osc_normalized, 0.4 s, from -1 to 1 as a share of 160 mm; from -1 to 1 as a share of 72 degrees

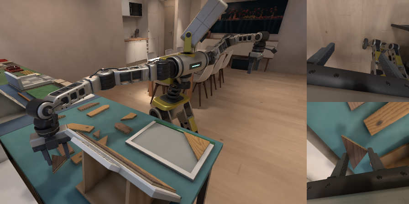R 86 -781 86, 1 0 -100, 15 99 0, 48. L 297 396 251, 0 0 -100, 0 -100 0, 110. Base. Camera 652 -800 531, -68 59 -44, 66 75 -1

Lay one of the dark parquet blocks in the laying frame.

[-0.154, 0.330, 0.376, -0.004, 0.001, 0.439, 0.20, 0.000, 0.000, 0.000, 0.000, 0.000, 0.000, -1.00, 0.000, 0.000, 0.000]
